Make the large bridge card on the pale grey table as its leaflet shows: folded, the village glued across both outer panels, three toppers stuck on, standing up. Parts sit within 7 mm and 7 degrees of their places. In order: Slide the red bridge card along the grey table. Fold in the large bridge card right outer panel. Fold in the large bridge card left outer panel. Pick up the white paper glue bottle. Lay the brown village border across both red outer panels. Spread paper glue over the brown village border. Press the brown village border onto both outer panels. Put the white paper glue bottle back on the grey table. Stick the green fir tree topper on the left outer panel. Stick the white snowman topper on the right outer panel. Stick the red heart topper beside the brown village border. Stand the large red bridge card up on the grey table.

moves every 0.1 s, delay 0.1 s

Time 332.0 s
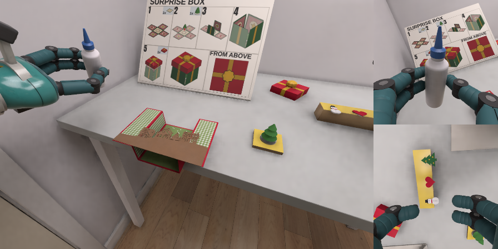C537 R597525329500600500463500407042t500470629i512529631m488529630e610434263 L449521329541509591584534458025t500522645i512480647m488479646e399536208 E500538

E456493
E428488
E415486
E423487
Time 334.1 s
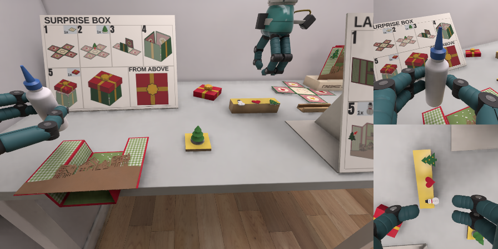C534 R554531359500600500503500400042t500470629i512529631m488529630e592440304 L449531307523510597595518476025t500522645i512481647m488479647e428547179 E476534

L541503506499508494500
L541503504499508494500
L541503504499509495500
L541503504498510497500
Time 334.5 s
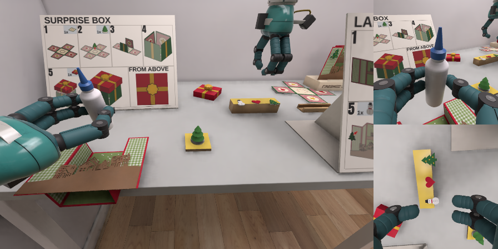C534 R554531359500600500503500400042t500470629i512529631m488529630e593440304 L465532309534509594593510465025t500522645i512481647m488479647e432548183 E476534

L541502503498511498500
L541501503498512499500
L541501503498512499500e495496522
L542502503497512499500
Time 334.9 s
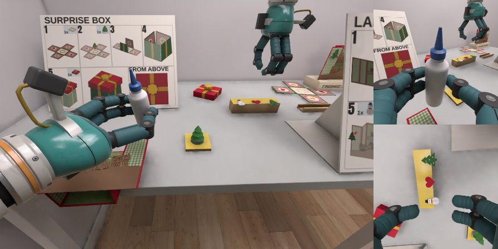C534 R554531359500600500503500400042t500470629i512529631m488529630e593440304 L486533310551511585585506448025t500522645i512481647m488478647e432547192 E476534

L542502503497511499500
L542501503498511499500
L541501503498512499500
L541501503498512500500
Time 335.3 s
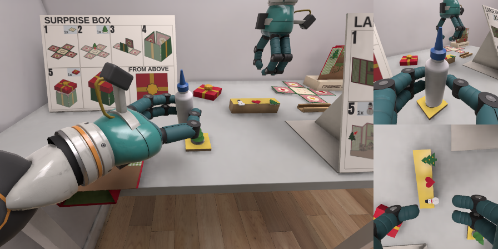C534 R554531359500600500503500400042t500470629i512529631m488529630e593440304 L504534311565513575575503434025t500522645i512481647m488478647e433545203 E476534

L541501504498512500500e499490531
L541502504498511499500
L541504505498508500500
L543506506498504501500m500504499
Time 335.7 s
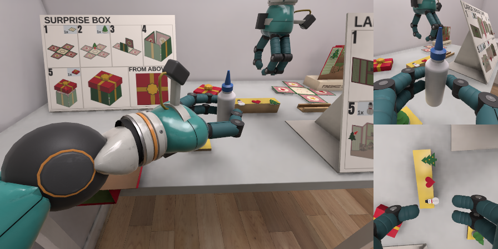C534 R554531359500600500503500400042t500470629i512529631m488529630e593440304 L520535312575514565565501424025t500522645i512481647m488478647e434542213 E476534

L546510507498502502500
L546514509498500502500
L541518509498500502500
L534521508498500503500
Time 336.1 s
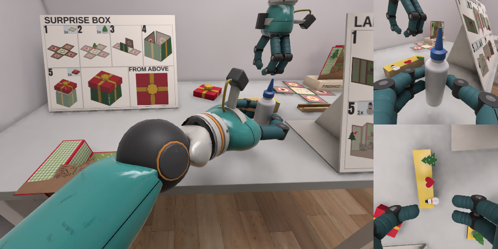C534 R554531359500600500503500400042t500470629i512529631m488529630e593440304 L542541316576518562563500423025t500522645i512481647m488479647e452541221 E476534

L523522505
L513521502499500501500
L505520501
L502516500
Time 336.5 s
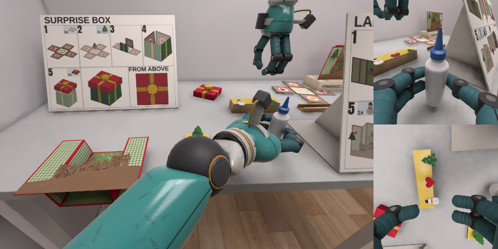C534 R554531359500600500503500400042t500470629i512529631m488529630e593440304 L549550318576521562563500423025t500522645i512481647m488479647e457540223 E476534

L500510500
hold
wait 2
L500500500
L501501500
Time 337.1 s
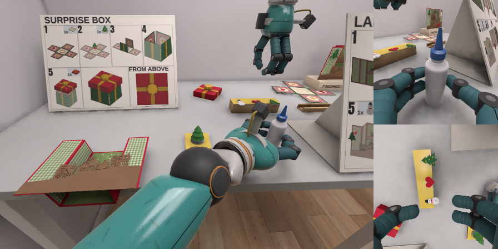C534 R554531359500600500503500400042t500470629i512529631m488529630e593440304 L549553318576521562563500423025t500522645i512481647m488479647e457539224 E476534

L501502500
L500502500
hold
L500503500
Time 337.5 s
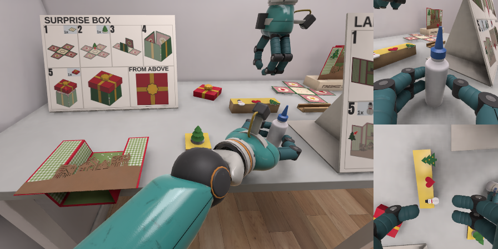C534 R554531359500600500503500400042t500470629i512529631m488529630e593440304 L549553318576521562563500423025t500522645i512481647m488479647e457539224 E476534

hold
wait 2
Lt500497499i500503499m500502499
Lt500501500i500501500m500501500
Lt500502500i500498500m500498500
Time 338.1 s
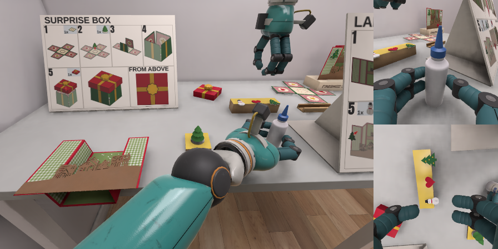C534 R554531359500600500503500400042t500470629i512529631m488529630e593440304 L549553318576520562563500423025t500522645i512480647m488479647e457539224 E476534

L499502500t500503500i500497500m500497500
Lt500503500i500496500m500495500
Lt500507500i500491500m500492500
Lt500509500i500490500m500492500
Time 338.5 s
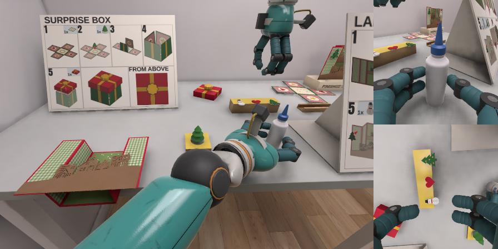C534 R554531359500600500503500400042t500470629i512529631m488529630e593440304 L549554318576521562563500423032t500525646i512477647m488475647e457539224 E476534

Lt500507500
hold
hold
hold
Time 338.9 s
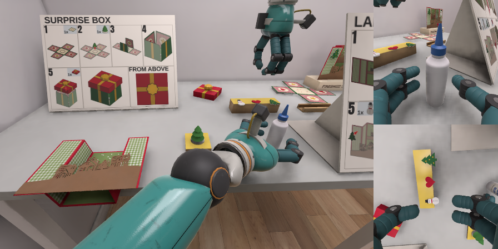C534 R554531359500600500503500400042t500470629i512529631m488529630e593440304 L549554318576521562563500423048t500533646i512468647m488468647e457539224 E476534

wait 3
L499500499
L498500498
L496499497
L494498495
L492497493
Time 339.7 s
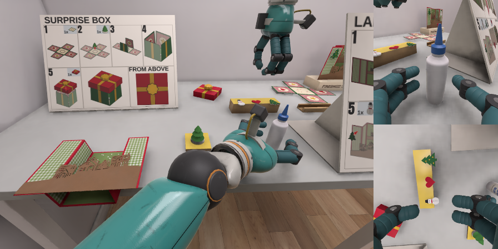C534 R554531359500600500503500400042t500470629i512529631m488529630e593440304 L548553317576521562563500423048t500533646i512468647m488468647e456540223 E476534

L490498492
L490498492e492504491
L492498493
L491496494
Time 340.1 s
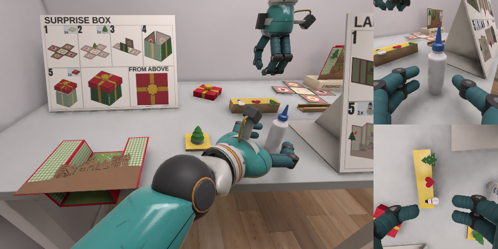C534 R554531359500600500503500400042t500470629i512529631m488529630e593440304 L543552313576521562563500423048t500533646i512468647m488468647e453542218 E476534

L488493494500499499500
L483487494499499498500e488504491
L478483494499499497500
L474480494499498496500
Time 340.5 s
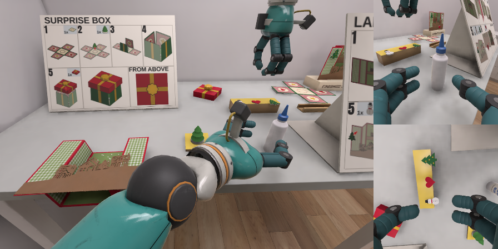C534 R554531359500600500503500400042t500470629i512529631m488529630e592440304 L536547310575520563564498424048t500533646i512468647m488468647e448544214 E476534

L470479494499498496500
L467480493500498496500
L466483494500498495500
L465488494497496493500
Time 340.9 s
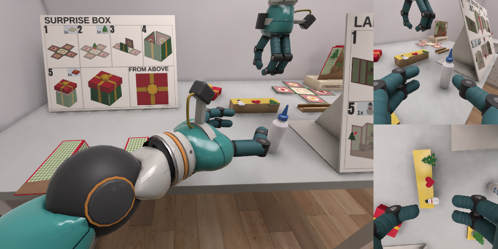C534 R554531359500600500503500400042t500470629i512529631m488529630e593440304 L522539308574515565567493426048t500533646i512468647m488468647e439545208 E476534

L464492494495493491500
L464494494493492490500
L464495494492491489500
L464495495492491489500
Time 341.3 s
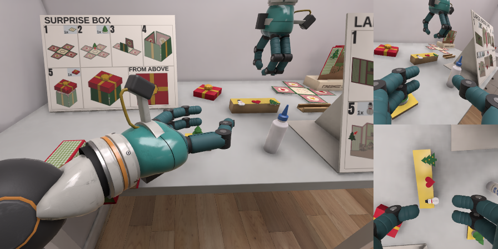C534 R554531359500600500503500400042t500470629i512529631m488529630e593440304 L506536305568512572572476435048t500533646i512468647m488468647e435547198 E476534

L463495495492491489500e497503477
L463495495492491489500
L463496495492490489500
L463496495492490489500
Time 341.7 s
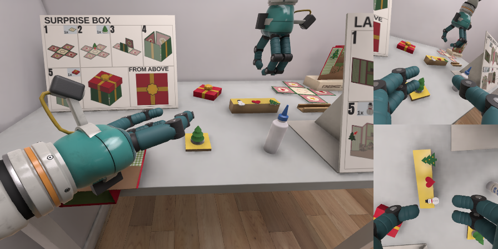C534 R554531359500600500503500400042t500470629i512529631m488529630e593440304 L490534303560511580575456450048t500533646i512468647m488468647e435548188 E476534

L463497495492491489500
L463498495492491489500
L463498495492491489500
L464498495492491489500
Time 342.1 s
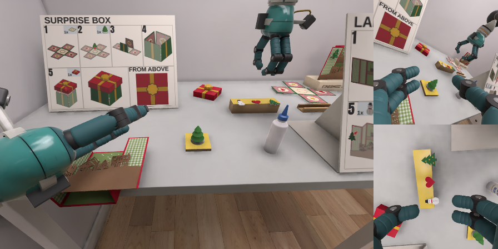C534 R554531359500600500503500400042t500470629i512529631m488529630e593440304 L474532301550512586572439466048t500533646i512468647m488468647e436549181 E476534

L465499496491491489500
L465500496491493488500
L464500497492496488500
L463501496491497487500
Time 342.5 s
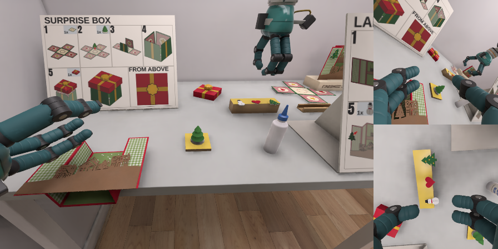C534 R554531359500600500503500400042t500470629i512529631m488529630e593440304 L458532300544515588562424482048t500533646i512468647m488468647e435548177 E476534

L462502496491497486500
L463503496491497486500
L463503495491498487500
L466503495492498487500
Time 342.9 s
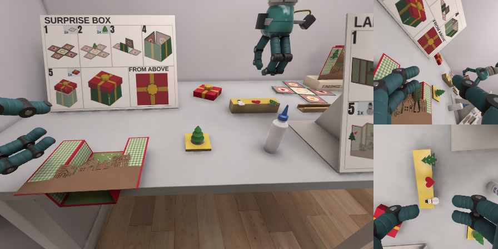C534 R554531359500600500503500400042t500470629i512529631m488529630e593440304 L442533298544519588546411496048t500533646i512468647m488468647e428546176 E476534

L469505496491497486500
L474506497491497487500
L479507498491498487500
L483513498491498488500
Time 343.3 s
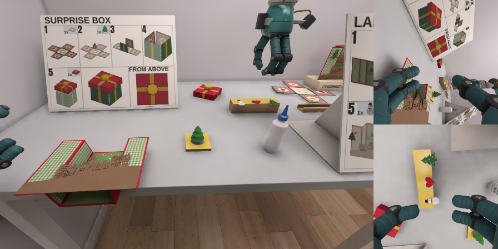C534 R554531359500600500503500400042t500470629i512529631m488529630e593440304 L430536296545521587527404510048t500533646i512468647m488468647e423544176 E476534

L487520498492498489500
L492522499493498491500
L495519499495499494500
L497513500497499497500
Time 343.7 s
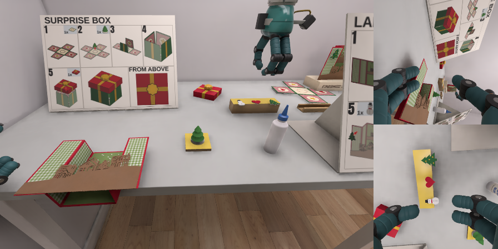C534 R554531359500600500503500400042t500470629i512529631m488529630e593440304 L426544296546524585513403520048t500533646i512468647m488468647e423544176 E476534

hold
hold
hold
R504501501
R508502503
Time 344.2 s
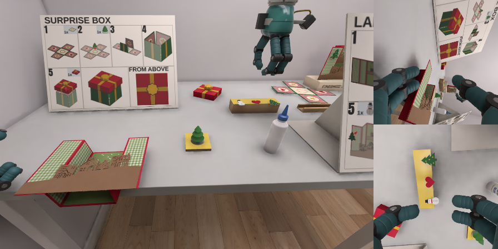C534 R554531359500600500503500400042t500470629i512529631m488529630e593440304 L426546296546524586512403521048t500533646i512468647m488468647e423545176 E476534

R512504504e509509499
R516506505
R519509506
R518510506
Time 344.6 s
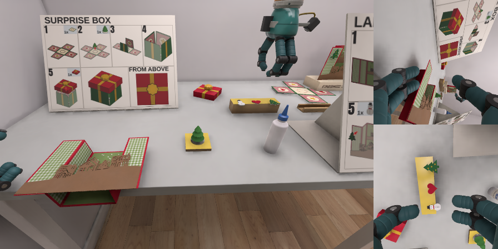C534 R560533361500600499503499400042t500470629i512529631m488529630e596444304 L426546296546524585512403521048t500533646i512468647m488468647e423545176 E476534

R516513505
R514514504
R511515503
R508515502
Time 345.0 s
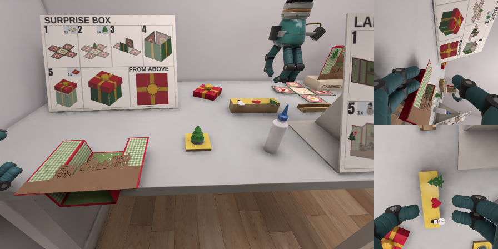C534 R567539363500600499503499400042t500470629i512529631m488529630e598448304 L426546296546524585512403521048t500533646i512468647m488468647e423545176 E476534

R505516500
R504517500
R503517500
R502516500
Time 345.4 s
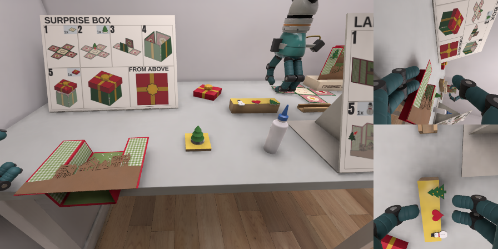C534 R569545364500600499503499400042t500470629i512529631m488529630e598451305 L426546296546524585512403521048t500533646i512468647m488468647e423545176 E476534

R501513500e496504503
R500510500
hold
R500501500
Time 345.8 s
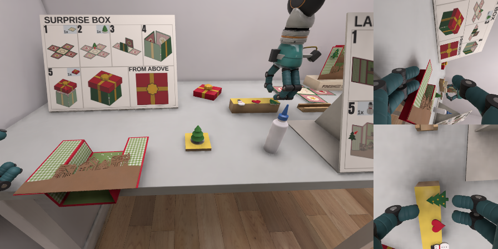C534 R569551363500600499503499400042t500470629i512529631m488529630e596453306 L426546296546524585512403521048t500533646i512468647m488468647e423544176 E476534

hold
hold
R501501500
R501502500
R501503500
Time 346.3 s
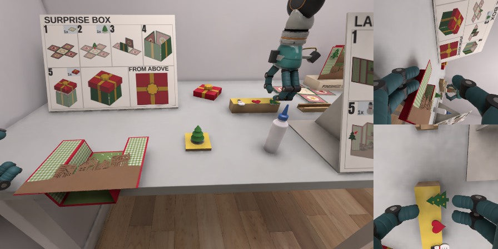C534 R569551363500600500503500400042t500470629i512529631m488529630e596454306 L426545296546524586512403521048t500533646i512468647m488468647e423544176 E476534

R500503500
R500504500
R500505500
R501506500
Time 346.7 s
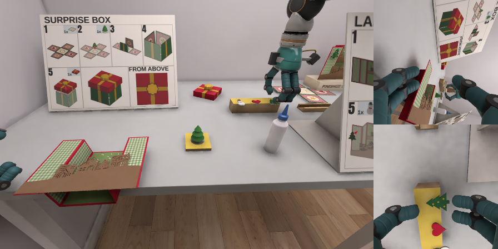C534 R569553364500600500503500400042t500470629i512529631m488529630e596455306 L426546296546524586512403521048t500533646i512468647m488468647e423544176 E476534

R501506500
R500505500
R499504500
R500503500
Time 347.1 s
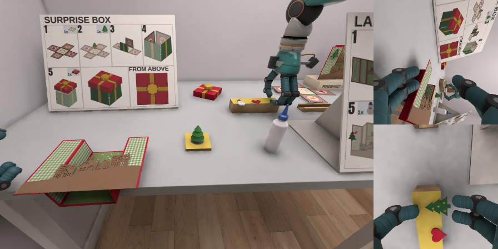C534 R570555364500600500503500400042t500470629i512529631m488529630e596456307 L426546296546524585512403521048t500533646i512468647m488468647e423544176 E476534

hold
R500501500
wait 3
Rt500506500i500495500m500495500
hold
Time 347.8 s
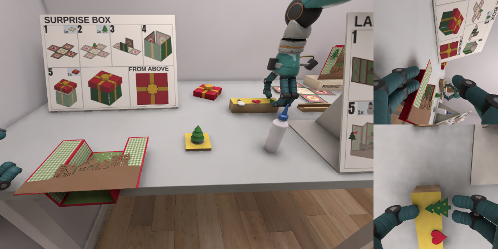C534 R570556364500600500503500400042t500470629i512529631m488529630e596456307 L426546296546524586512403521048t500533646i512468647m488468647e423544176 E476534

Ri500495500m500495500
Rt500503500i500495500m500495500
Ri500495500m500495500
Rt500502500i500495500m500501500
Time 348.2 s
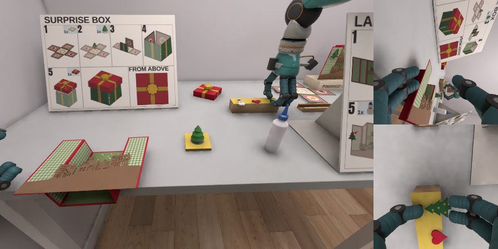C534 R570556363500600500503500400031t500476629i512523631m488524631e596456307 L426545296546524586512403521048t500533646i512468647m488468647e423544176 E476534

Rt500502500i500501500m500501500
R500500501t500503500 L500500500
Rt500503500i500501499
Rt500503500
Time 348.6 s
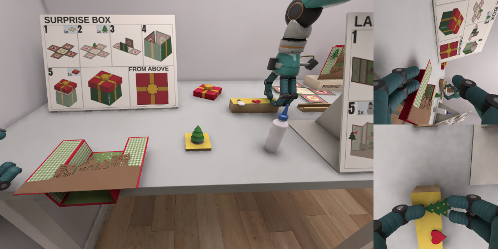C534 R570556363500600500503500400029t500478630i512524631m488524631e596456307 L426545296546524586512403521048t500533646i512468647m488468647e423544176 E476534

Rt500499500i500499500m500499500
Rt500501499i500497499m500497499
Ri500496499
hold
Rt500502499
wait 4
R500499501
R500497501
R500495500
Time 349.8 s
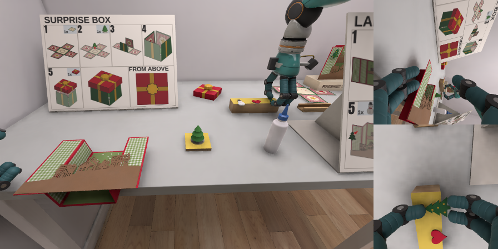C534 R570556364500600500503500400028t500478629i512523631m488524631e596456307 L426545296546524585512403521048t500533646i512468647m488468647e423544176 E476534

R500493500
R500492500
R500491500
R501491500
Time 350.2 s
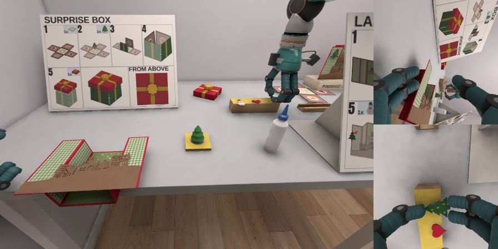C534 R570552364500600500503500400028t500478629i512523631m488524631e597454306 L426545296546524586512403521048t500533646i512468647m488468647e423544176 E476534

R501491500
R500492500
R499493500
hold
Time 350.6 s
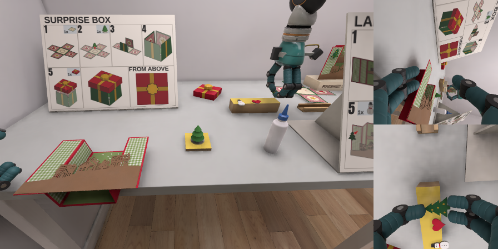C534 R570548364500600500503500400028t500478629i512523631m488524631e598453305 L426545296546524586512403521048t500533646i512468647m488468647e423544176 E476534

hold
hold
R495498499
R489495498e494494501
R482492497
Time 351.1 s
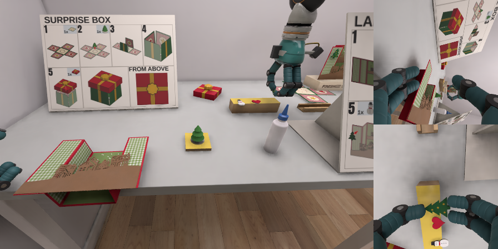C534 R568548363500600500503500400028t500478629i512523631m488524631e597451305 L426545296546524586512403521048t500533646i512468647m488468647e423544176 E476534

R476490496
R471490494
R468488493
R466489492e485490504
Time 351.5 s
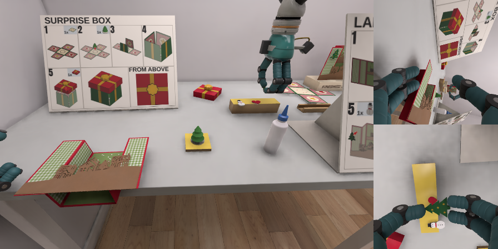C534 R557544361500600500503500400028t500478629i512523631m488524631e592449307 L426546296546524585512403521048t500533646i512468647m488468647e423545176 E476534

R465491491
R465495490
R466496491
R465499490e479496505
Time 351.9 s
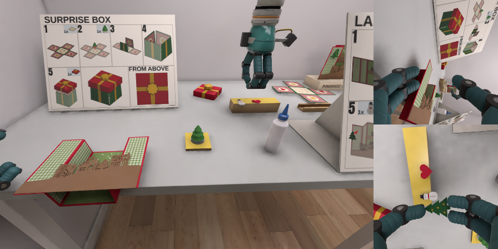C534 R542540357500600500503500400028t500478629i512523631m488524631e585446309 L426545296546524586512403521048t500533646i512468647m488468647e423544176 E476534

R465499489
R465499489500499500500
R465499489
R466500488e476498502
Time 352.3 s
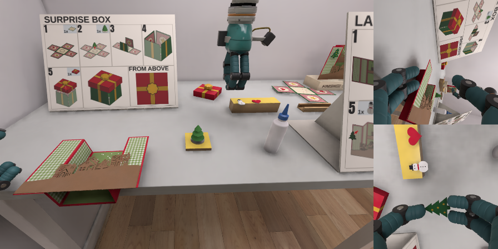C534 R527539353500600500504500400028t500478629i512523631m488524631e576445311 L426545296546524586512403521048t500533646i512468647m488468647e423544176 E476534

R465499488
R465498488
R466502486499499500500
R465499487e474499501 L500500500
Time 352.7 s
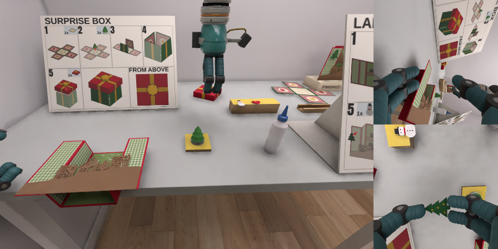C534 R512540347500600499504499400028t500478629i512523631m488524631e565446312 L426546295546524585512403521048t500533646i512468647m488468647e423545176 E476534

R465499487
R465499487
R465499486
R465499486501499501500e472500496
